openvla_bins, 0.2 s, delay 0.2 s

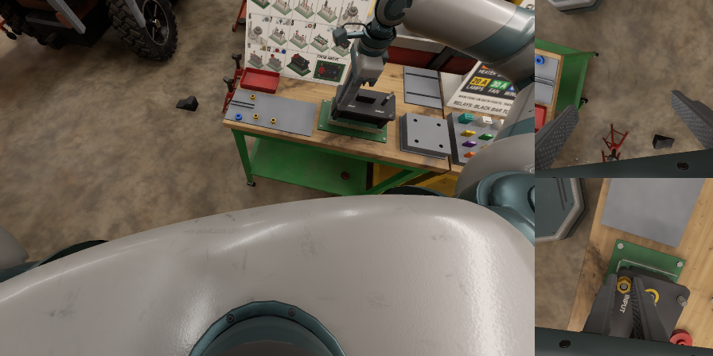R 237 -238 563, 0 36 93, 9 -93 36, 21. L -369 -365 416, 0 36 93, -98 16 -6, 128. Head -10 69. Camera 552, 0 -36 -93

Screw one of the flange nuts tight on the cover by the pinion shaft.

128 128 128 128 120 106 54 128 128 128 128 128 128 255 128 128
